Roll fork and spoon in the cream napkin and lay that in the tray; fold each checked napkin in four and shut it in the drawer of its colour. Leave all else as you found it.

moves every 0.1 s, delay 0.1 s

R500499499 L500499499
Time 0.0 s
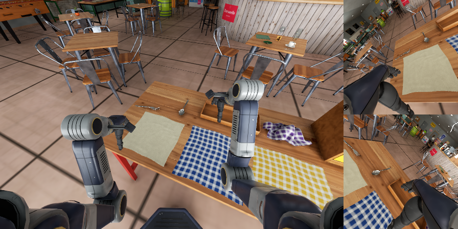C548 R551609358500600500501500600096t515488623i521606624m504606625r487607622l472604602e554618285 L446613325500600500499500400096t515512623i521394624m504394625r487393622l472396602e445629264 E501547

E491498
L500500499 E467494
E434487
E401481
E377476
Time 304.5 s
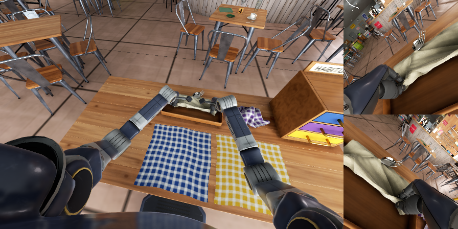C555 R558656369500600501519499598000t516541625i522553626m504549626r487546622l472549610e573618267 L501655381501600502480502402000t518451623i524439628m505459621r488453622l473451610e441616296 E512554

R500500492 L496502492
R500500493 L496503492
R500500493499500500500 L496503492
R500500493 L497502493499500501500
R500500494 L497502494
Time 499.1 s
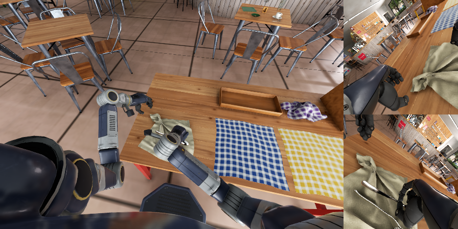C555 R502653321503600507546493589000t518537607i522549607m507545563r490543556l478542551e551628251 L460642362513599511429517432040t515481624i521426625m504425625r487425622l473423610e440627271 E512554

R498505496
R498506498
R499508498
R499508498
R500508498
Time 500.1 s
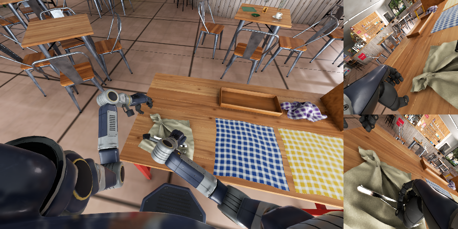C555 R501660320503600506547493588000t518538607i522550607m507545563r490543556l478542551e551628250 L460642362513599511429517432040t515481624i521426625m504425625r487425622l473423610e440627271 E512554

Rt502507495i498498500m500500501r500499501l501499501
Rt501505497i498499500m500500503r500499502l501499502
Rm500499504r500499503l501498503
R501500499
Rt501504498i500499500
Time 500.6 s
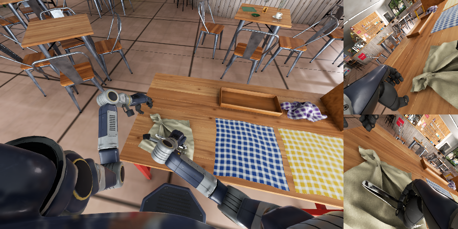C555 R501660320503600506547493588000t518538606i519551608m507544567r490542559l479540554e551628250 L460642362513599511429517432040t515481624i521426625m504425625r487425622l473423610e440627271 E512554

Rt500501499m500501499r500500499l500501499
Rt500499500i500501500m500500498l500501499
R501499499t500497500i500502500m500500498
Rt500496500i499504500m500500499l500500499
hold
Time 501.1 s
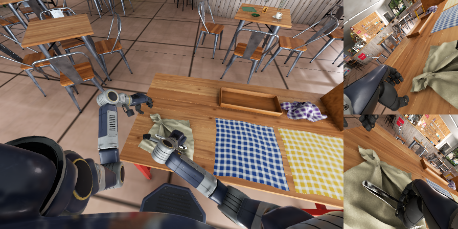C555 R501660319503600506547493588000t518536606i519553608m507544565r490542558l479541553e551628250 L460642362513599511429517432040t515481624i521426625m504425625r487425622l473423610e440627271 E512554

hold
hold
Rt500496500i499505500m500500502r500500501l500500501
Rm500498503r500499504l501498503
R500499499t500494500i499506500m500498504
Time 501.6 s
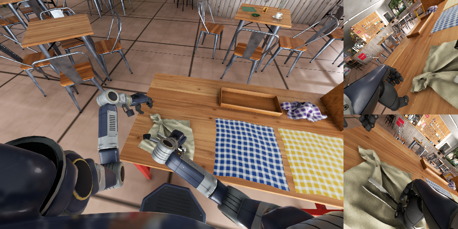C555 R501660320503600506547493588004t517532606i518559608m507543567r490541559l478540554e551628250 L460642362513599511429517432040t515481624i521426625m504425625r487425622l473423610e440627271 E512554

R500498500t500495500m500500506r500499505l501498503
R500497500t500495500i500503500m500501506r500499504l500500502
R501494500t500498500r500500502l500500502
R502490499500499500500t500502500i500502500r500500502l500500502
R502485499500498500500
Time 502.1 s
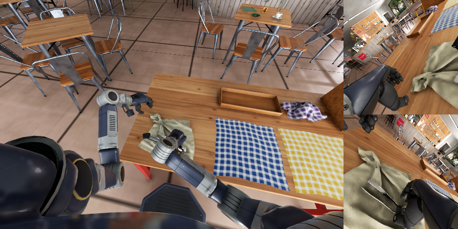C555 R501658320503600506546493588011t517527606i518563608m507543574r490540565l479539558e551628250 L460642362513599511429517432040t515481624i521426625m504425625r487425622l473423610e440627271 E512554

R503482500500498500500l500500502e502498506
R503481501501497500500i500501500
R505483501500497500500t499497501i499504500
R507486503500495500500
R511487506501493500500t500496500
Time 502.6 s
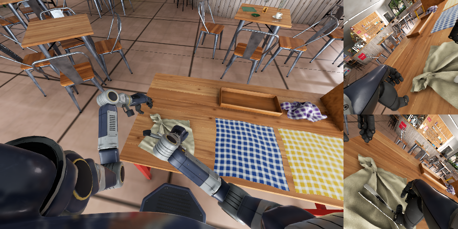C555 R503649321503600507541493591013t517527607i517567608m507543574r490540566l479539559e552628251 L460642362513599511429517432040t515481624i521426625m504425625r487425622l473423610e440627271 E512554

R517489509501490500500t500495500i500504500
R523490513501488500500
R528490516501486500500t499494500i499506499
R530490518501485500500t499497500i499503500
R531491519501484500500t499494500i499506499
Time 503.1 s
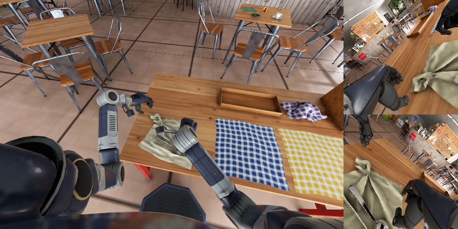C555 R515643329501600508518492598023t516520607i516573608m507543574r490540566l479539559e555629244 L460642362513599511429517432040t515481624i521426625m504425625r487425622l473423610e440627271 E512554

R531492519502484499500t500497500i500504500
R529493518502485499500t499493504i499507504
R526494516501487500500t499496502i499504502
R521495512501489500500t499493508i499506508
R516495509501492500500
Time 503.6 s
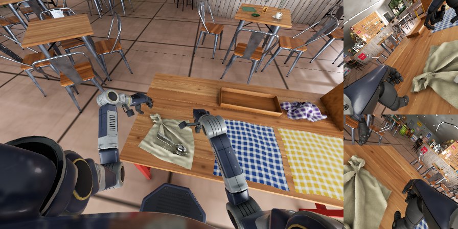C555 R529640339499599510492490599034t515513610i515581611m507543574r490540566l479539559e557629244 L460642362513599511429517432040t515481624i521426625m504425625r487425622l473423610e440627271 E512554

R508497504501496500500i500503505
hold
R500500499
R500500499500500500500
hold
hold
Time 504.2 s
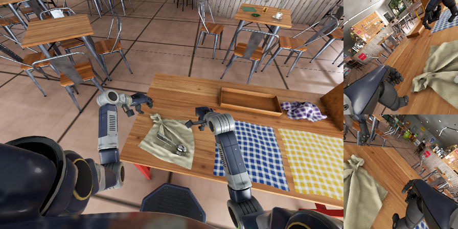C555 R531640340499599511488489599039t515510615i515584616m507543574r490540566l479539559e558629244 L460642362513599511429517432040t515481624i521426625m504425625r487425622l473423610e440627271 E512554

R501499499t500498502i500503503m499500505r500500501
Rt501491506i502510507m499503520r500498512l501499504
Rt499484508i504514508m498523542r498512541l501501526
Rt500482505i505514505m498555545r497543554l497524546
Rt499487502i504508502m499553530r497561542l491558540
Rt501495500i502504500m500539509r499550516l491560518
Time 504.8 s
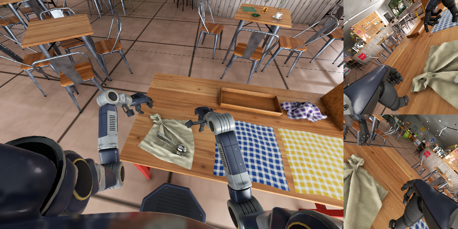C555 R532639340499599511488489599083t515492623i519602625m504578623r488563617l478548598e558629244 L460642362513599511429517432040t515481624i521426625m504425625r487425622l473423610e440627271 E512554

Rt500498499i501503499m500518499r500529500l496538499
Rt500499500m500508499r500513497l501515495
Rl501508496
Rm500501500
hold
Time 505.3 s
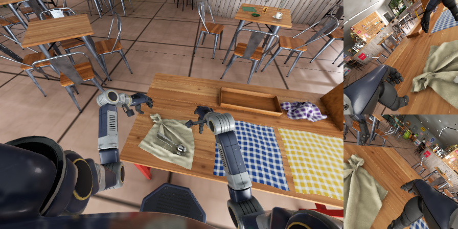C555 R532639340499599511488489599096t515488623i521602625m504606625r487606621l472602604e558629244 L460642362513599511429517432040t515481624i521426625m504425625r487425622l473423610e440627271 E512554

hold
B493503500
B481508500
B468514500
L497497495 B458519500
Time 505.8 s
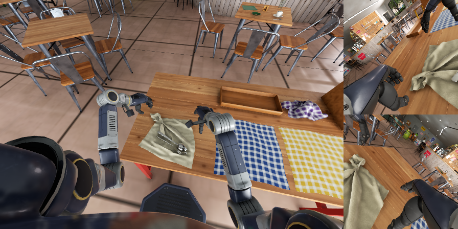C555 R531640339498599510489490599096t515488623i521602625m504606625r487607621l472604602e555629240 L459642360512599511429516432040t515481624i521426625m504425625r487425622l473423610e437627267 E512554

B450522500
B446523500
B446523500
B449522500
B456519500
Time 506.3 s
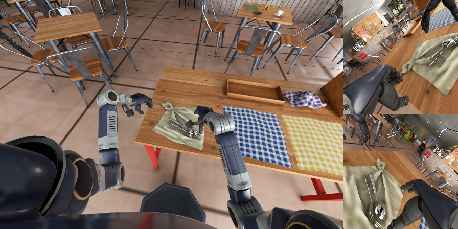C555 R532639340499599511488489599096t515488623i521602625m504606625r487607621l472604602e557629242 L460642362513599511429517432040t515481624i521426625m504425625r487425622l473423610e438627269 E512554

B466515500
B478510500
hold
hold
hold
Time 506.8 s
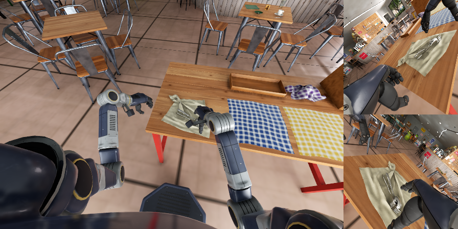C555 R532639341499599511488489599096t515488623i521602625m504606625r487607621l472604602e559629246 L460642362513598512429517432040t515481624i521426625m504425625r487425622l473423610e441627273 E512554

hold
hold
hold
hold
hold
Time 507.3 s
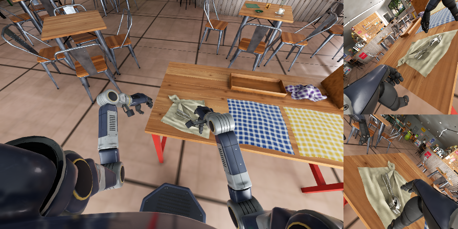C555 R532639340499599511488489599096t515488623i521602625m504606625r487607621l472604602e558629244 L460642362513599511429517432040t515481624i521426625m504425625r487425622l473423610e440627271 E512554

hold
hold
hold
hold
hold
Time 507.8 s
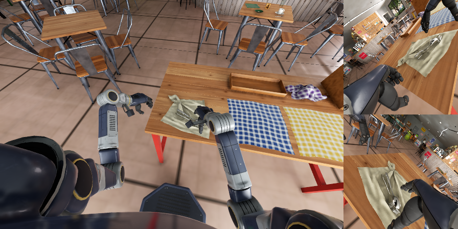C555 R532639340499599511488489599096t515488623i521602625m504606625r487607621l472604602e558629244 L460642362513599511429517432040t515481624i521426625m504425625r487425622l473423610e440627271 E512554

hold
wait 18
R503502496502501500500t500505502i500501500m500499501r501496500l500497502 L505501495500498500500t500504500i500496500m500496500r500496500l500496500
R506504492504501500500t500511503i500499501m500498501r501493500l500495503 L509503491501495500500i500495500
R509506488505502500500t500504501i500497500m500495500r500494500l500497502 L513504488501493500500t500508500i500492500m500493500r500492500l500493499
R510506486506502501500t500504500i500493500m500492499r500494500l500496502 L515504486501492500500t500503500i500497500m500497500r500497500l500497499
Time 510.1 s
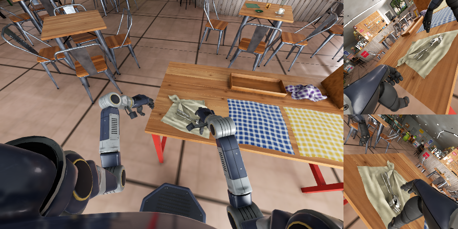C555 R534641338499599515490485598091t515496625i521600626m504604626r488601621l472600604e556630237 L463643359512598513433517428049t515485624i521421625m504421625r487421622l473419610e442629266 E512554

R511508485506502501500i500494499m500490499r500494500l500496502 L517506485501491500500t500508500i500493500m500492500r500492500l500495500
R511509485507502500500t500506500i500494499m500493500r500494500l501493503 L519507484501490499500t500503500i500497500m500497500r500497500
R512509485508503500500t500504500i500499499m500494500r500494500l501497502 L519507483501490499500t500509500i500491500m500491500r500491500l501494500
R512510484507503501500t500508500i500496500m500495500r500494500l500495502 L519507482501490500500t500503500i500497500m500498500r500497500l500497500
R511510485507502501500t500509500m500495500r500494500l500497501 L519507483501490500500t500510500i500491500m500491500r500491500l500491497
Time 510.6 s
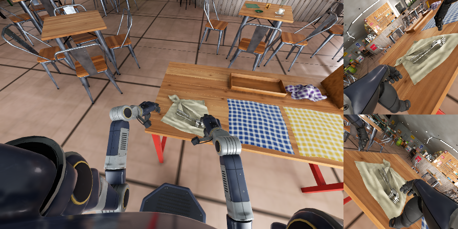C555 R540646331498596528495472596076t515501625i520592625m504592625r488591621l473594608e547628217 L473647351510598516448519417067t515494624i521412626m504412625r487411622l473410609e447630251 E512554

R510510486507502500500t500506500i501492500m500491500r500494500l500495502 L518508484501491499500t500504500i500497500m500497500r500497500l500496499
R509511487506503500500t500508500i501496500m500495500r500494500l500495501 L515508487501492499500t500510500i500490500m500490500r500490500l500491496
R507511489504502500500t500506500i500493500m500492500r500495500l500493500 L512507489501493500500t500504500i500496500m500496500r500496500l500497499
R505511493503501500500t500509500r500495500l500492500 L509508492501495500500t500510500i500491500m500490500r500490500l499493496
R503510495502501500500t500503500i500495500m500495500r500495500l500498499 L506509494
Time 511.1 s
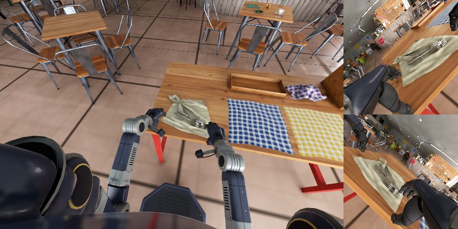C555 R544652325499593537498463593054t515513625i521582626m504582625r488583621l473582610e541624206 L480651345508598519460521411088t514505625i521402626m504402625r487402622l472402606e449629240 E512554

R501511497t500503500i500495500m500495500r500495500l500498500 L502510497500499500500
R500512498i500499500m500499500 L500511499i500499500l500498499
R500513499t500508499i500496500m500498500 L500513499
R500514500t500501500i500498500 L500514499
R499513500t500508499i500494500m500496500 L500513499
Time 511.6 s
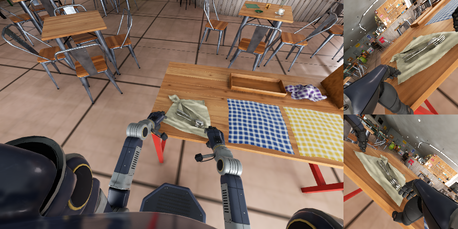C555 R545659325499593538499462593044t515519624i521577626m504578625r488578621l473580610e541623204 L481658344508598519461521410096t515509623i521397625m504397625r487396622l472398603e449628238 E512554

R500511499t500498500i500499500m500499500 L500511499
R500509499t500498500i500501500 L499508499
R500506499 L499506499
R500505499500500500500m500501501
R500505499t500501500i500499500m500501501r500497500l500498500 Lt500496501i500504500m500504500r500503499l500501501
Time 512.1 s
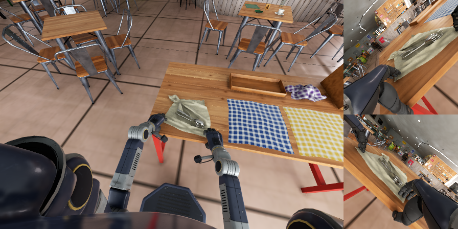C555 R545662325500592539499461592045t515517624i521577626m504577625r488578621l473580610e541623204 L481662345508598520461521410096t515509623i521397625m504396625r487396622l472398603e449628237 E512554

Rt500501500m500499501r500498500 L500502499500500500500t500491502i500503501m500502500r500506499l500504503
R500504498499500500500t500502500i500498500m500498501r500498500 L501502497501500499500t500493501i500503500m500504500r500502500l501500500
R500505497500500500500t500505500i500497500m500500501r500495500l500495500 L501503495503500498500t500495500i500505500m500506500r500505500l500502501
R501505496501500501500t501510499i500494499m500498500 L501503493505500498500t500502500i500509500m500510501r500506500l500505502
R501505496502500501500t501516497i500491498m500495499l500496500 L501503491505500498500t500497501i500502501m500502501r500505500l500505503
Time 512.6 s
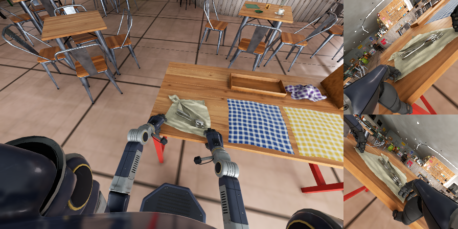C555 R545662325500591542499458591039t515522624i521576626m505578625r488572621l473575610e541623203 L481662343511596525462527412085t515502625i521403625m504401625r487404621l472401605e450627232 E512554

R501504495502500500500i500491498r500497500l500497500 L501503490506500497500t501487501i500505501m500504501r500503500l500505502
R501504495502499500500t500505499i500495500m500496500 L502503490507500497500t501478500i500508501m500505500
R501504496503500500500t500501500r500498500l500497500 L501502491507500497500t500503499i500501499m500503500r500503500l500508502
R501504496504500500500t499501500i500496500m500497500r500498500 L500501492507500497500t500502499i500506499m500509500r500511500l501510502
R501505496505500500500l500498500 L501501492508501496500t500509499i500509499m500512500r500512500l501510502
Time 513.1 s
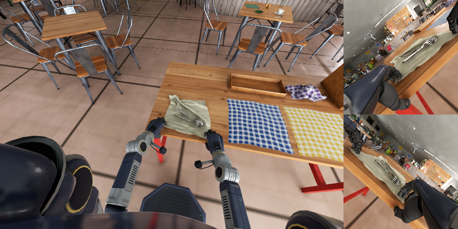C555 R545662323499587549499451587031t516528623i521573625m504575625r488569621l473571610e544621199 L482663339516591537464540416073t515495625i521407625m504406626r487410622l472412609e450623223 E512554

R501505496506500500500i500495500m500496500r500498500 L501500491510501496500t500504499i500511500m500512500r500512500l500507501
R501504495506500500500t500502500l500499500 L500500491510500496500i500512500m500512500l500505500
R501504495505500500500l500499500 L500500493508499496500t500499500i500505500m500505500r500502500l500502500
R500504497503500500500t500502500i499494499m500496500r500498500l500498500 L500500495506500497500t500491500m500500499r500501500l500502500e472496501
R500504498502500500500t500502500l500497500 L500502495505500498500t500496500i500503500m500503500r500503500l500503500e466496506
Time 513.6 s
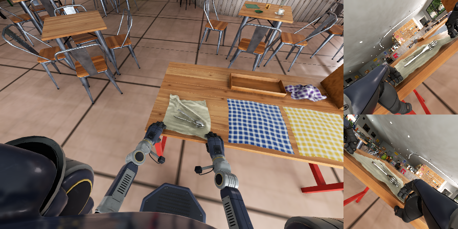C555 R546663322499581558499442581027t516530623i521571626m504573626r488567621l472569610e551620196 L483663335522583551467556424060t515496624i521421625m504421625r487421622l473420609e436620219 E512554

R501504497502500500500m500496499r500498500 L500501496504499498500t500490500i500508500m500508500r500505500l500504500e456495514
R501504497503500500500t500502500i500494499m500496499r500498500 L500501496504499498500t500487500i500510500m500511500r500505500l500504500e453493520
R501504497503500500500i500495499l500499500 L500501496505500498500i500505500m500506500r500505500l500505500e457492524
R500504497502500501500t499499500 L501501497504501499500t500488500i500504500m500501499r500505500
R500504498r499500500l500499500 Lt500497500i500503500m500504499r500508500l500508500
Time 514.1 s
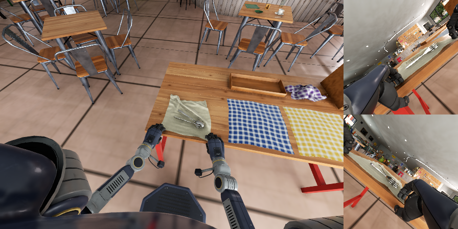C555 R546663322499577564499436577023t516531623i521569625m504571625r488565621l472566610e555619195 L482663334525578558469563429037t515480624i521429625m504427626r487429622l472426609e415617228 E512554

Rt499498501i500497500 Lt500495499i500506499m500505499r500507500l500507500
Rt500498501i500498500 Lt500496499i500507499m500506500r500506500l500507500
Rt500495501i500499500r500505500l500506500 L501500499r500504500l500504500
Rm499498500 L501496498t500499500i500503500m500503500r500501500l500501500
Ri500499500m499497500 L500490497t500502500i500498500m500500499r500495500l500495500
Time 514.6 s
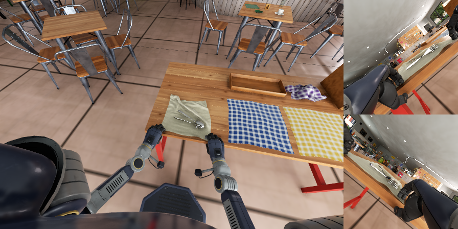C555 R546663322499577564499436577028t515527625i521569626m504571625r487568621l472570610e555619195 L482662334525578558469563429026t515474624i521435625m504432625r487437622l472435609e415617227 E512554

L500484497t500508501i500490501m500492500r500487500l500488500
L501483497t500503500i500495500m500497500r500492500l500492500
Rm500496500r500499500 L502487497499500500500t500509500i500490500m500491500r500489500l500489500
L503492499498500500500t500506500r500493500
Rm500495499 L503491504t500501500i500497500m500497500r500498500l500498500
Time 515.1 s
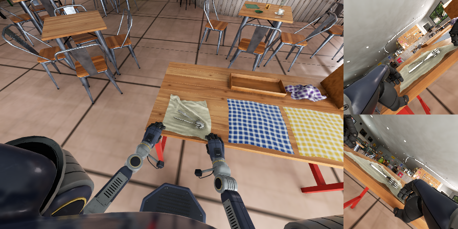C555 R546663322499577564499436577029t515525625i521569626m504570626r487569621l472571610e556619195 L483655332524579557469562428045t515483624i521423625m504423625r487422622l472420610e427617217 E512554

L505489507499500500500t500505500i500495500m500495500r500495500l500495500
Ri500498499 L506490509497500501500
Rm501495499 L505493510495499502500
L507492512494499502500t500504500i500496500m500496500r500496500l501497499
Rm500494499 L511490516492500503500
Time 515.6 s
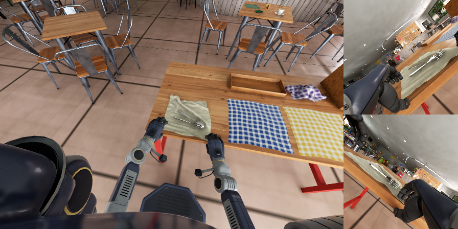C555 R546663322499577564499436577029t515525625i521568625m504570626r487569621l472571610e555619195 L486651337522583551468556424056t515488624i521418625m504418625r487417622l472415609e454620216 E512554

Rm500494498 L513489521490499504500t500505500i500495500m500496500r500496500l500496500e526512529
L514490524489498505500i500497500r500497500
Ri500499500 L516491523489498505500t500505500i500495500m500495500r500495500l501499500
L515492520490499504500i500497500l500498499
L515493518490499504500t500502500i500499500m500498500r500498500l500498499
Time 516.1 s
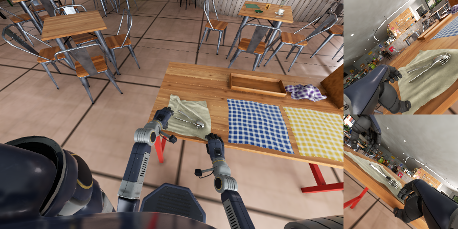C555 R546663322499577564499436577028t515525625i521568625m504569625r487569621l472571610e555619195 L494646348514593534465537414068t515494624i521411626m504411625r487411622l473411609e457628236 E512554

Rm500494499 L514496516490499504500t500504500i500497500m500497500r500497500l500496499
L512499515491499504500l500498500
L513497516492499503500t500504500i500496500m500496500r500496500l500497499e464488569
R500504498 L515495517491499502500t500503500i500497500m500496500r500497500l500497499
Ri500500501 L516496516491499503500t500503500i500497500r500497500l500496498
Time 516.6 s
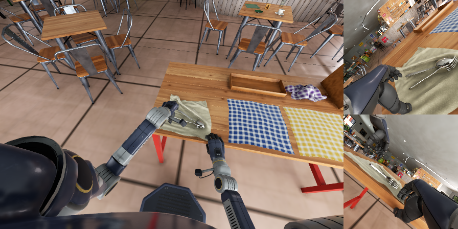C555 R546663322499577564499436577028t515525625i521568625m504569625r487569621l472571610e555619195 L501645357506598517465518408077t515499624i521407626m503407625r487407622l472406607e433625274 E512554

L515499515491499503500
L515502514491499503500t500502500i500498500m501498500r500498500l500498499
Rm500494498 L515505513492499503500
L514508511492499503500t500502500i500498500m500498500r500498500
Ri500500499 L511509508494500502500
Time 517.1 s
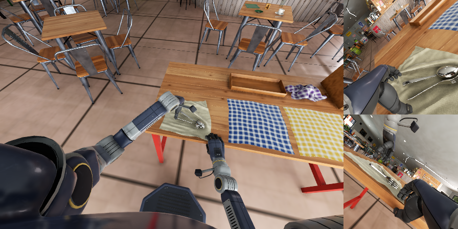C555 R546663322499577564499436577028t515525625i521569626m504569625r487569621l472571610e555619195 L508647364500600500467500406083t515502624i521404626m504404625r487404622l473405607e437616295 E512554

L507510505496500501500
L503511502
L501511500
L500513499
Rm499494499 L500513500
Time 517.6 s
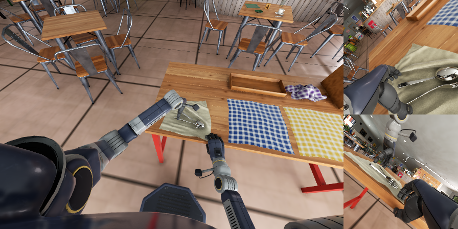C555 R546663322499577564499436577028t515525625i521569625m504569625r487569621l472571610e555619195 L510654365499600497467496406085t515503624i521403626m504403625r487403622l473405607e439615296 E512554

L500511500
L500507499t500497500i500503500m500503500r500503500l499500500
L500503498t500493501i500502500m500502500
L499501497t500495500i500503500m500504500l500503501
Rm501495499 L499500496t500496500i500504500m500505500r500504500
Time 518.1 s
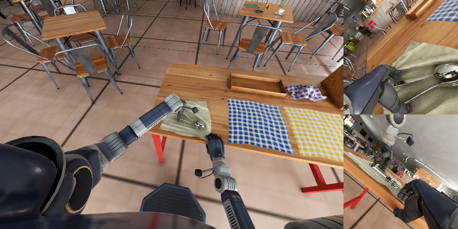C555 R546663322499577564499436577028t515525625i521569625m503569625r487569621l472571610e555619195 L510657365499600497467497406077t515498625i521406626m504406625r487406622l472407608e439617295 E512554

L499499494t500496500m500505500r500504500l500503501
L498499492t500496500i500504500m500505500r500504500
L498500492t500495500i500504500m500505500r500504500l499503500
L498500492t500496500i500504500m500505500r500504500l499502500
L498500492t500496500i500504500m500505500r500504500l499501499e496502496
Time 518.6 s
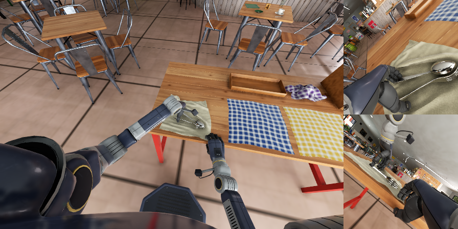C555 R546663322499577564499436577028t515525625i521569625m504569625r487569621l472571610e555619195 L509657361499600497467497406064t515492624i521412626m504414625r487412622l473416611e438618292 E512554

L498500492t500496500i500504500m500505500r500505500l499498499e496501497
L498500493t500496500i500509500m500505500r500509500l499502498
L498500494t500496500i500504500m500505500r500505500l499503498
L499499495t500496500i500505500m500505500r500505500l500492498
Lt500496500i500503500r500503500
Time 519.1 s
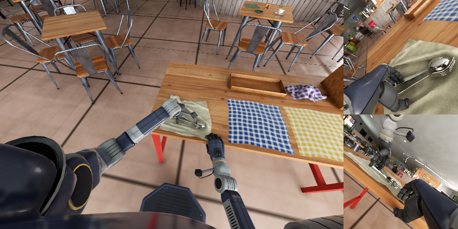C555 R546663322499577564499436577028t515525625i521569625m504569625r487569621l472571610e555619195 L508657358499600497467497406051t515487624i521420626m504421625r487420622l472418610e437619290 E512554

L500500499t500499500i500502500m500501500l500497500
Lt501492499i500505499m500502499l501500500
Lt500497500i500502500m500501500l500508500
Lt500492499i500505499m500502500l500507500
Lt500502500i500499500m500499500
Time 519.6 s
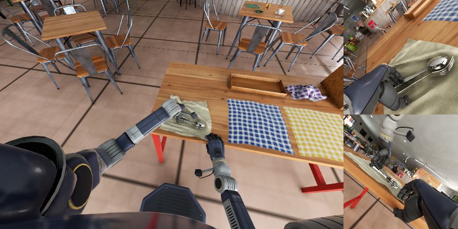C555 R546663322499577564499436577028t515525625i521569625m504569625r487569621l472571610e555619195 L508657358499600497467497406041t515480624i521425625m504424625r487423622l473418610e437619290 E512554

Lm500499500
L499500500
hold
hold
L500498499t500502500i500499500m500499500r500499500
L500493499t500503500i500497500m500497500r500498500l500498500
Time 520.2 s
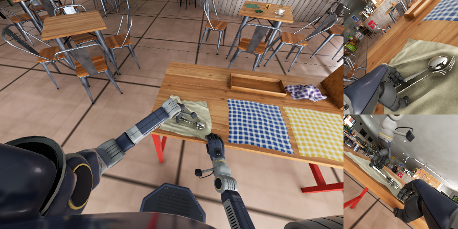C555 R546663322499577564499436577028t515525625i521569625m504569625r487569621l472571610e555619195 L508658358499600497467497406044t515483624i521424625m504423625r487423622l472420610e437620290 E512554

L500487500t500505500i500495500m500496500r500496500l500496500
L500482501m500496500r500496500
L500480501t500504500i500496500m500496500r500496500l500496499
L499483501t500504500i500496500m500496500r500496500l500496499
L498488499i500498500m500498500r500498500l500498500
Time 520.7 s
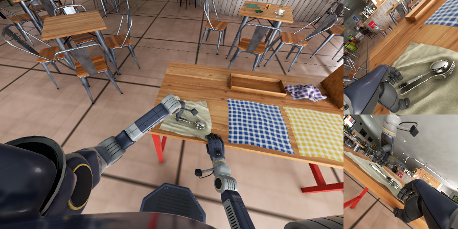C555 R546663322499577564499436577028t515525625i521569625m504569625r487569621l472571610e555619195 L508650359499600497467497406055t515488624i521418625m504418625r487418622l472415609e437618293 E512554

L495495497501500500500t500501500
L492499495503500499500
L488501490505501498500
L484501486506502497500t500498500i500501500r500501500l500501500
L480503482508502497500t500499500m500501500
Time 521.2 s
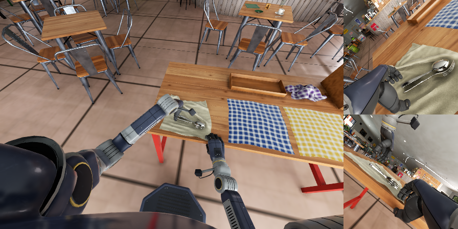C555 R546663322499577564499436577028t515525625i521569625m504569625r487569621l472571610e555619195 L504648356501600502466502406058t515490624i521416625m504416625r487416622l472414609e434622283 E512554

L477503481509501497500t500499500m500500501r500502500l500502500e501519440
L480503482508501497500t500495500i500503500m500501500e512516437
L484502485507502497500t500499500i500501500m500502500
L485502486507502497500i500501500
L483501486508501497500e566495433
